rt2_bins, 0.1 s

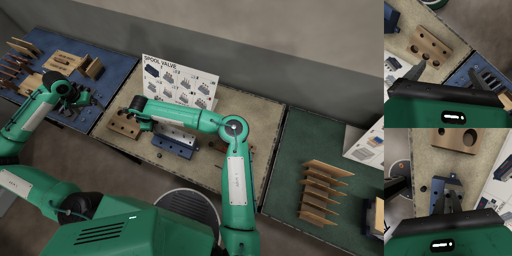R 470 233 136, 0 0 -100, 97 26 0, 18. L 432 518 231, 0 0 -100, -37 93 0, 110. Base. Camera 209 -113 942, 36 18 -92, 31 -95 -7

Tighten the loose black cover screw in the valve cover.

0 128 128 128 128 128 131 200 128 128 128 128 128 128 1 128 128 128
